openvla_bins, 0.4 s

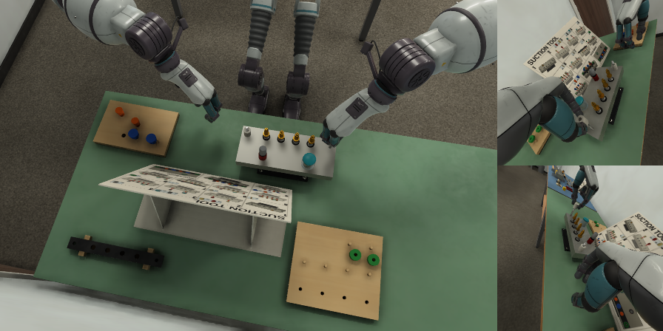R -128 -168 1003, 3 36 93, 73 63 -26, 32, tips 21 32 153, 34 84 155, 9 85 154. L 227 -76 908, 3 36 93, 79 -58 19, 3, tips 21 -42 153, 24 -76 155, 9 -55 79. Base. Camera 1772, -3 -36 -93

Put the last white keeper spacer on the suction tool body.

128 128 128 128 128 128 69 128 128 128 128 128 128 128 128 128 128 128 130 128 126 129 0 128 128 128 128 128 128 128 128 128 128 128 128
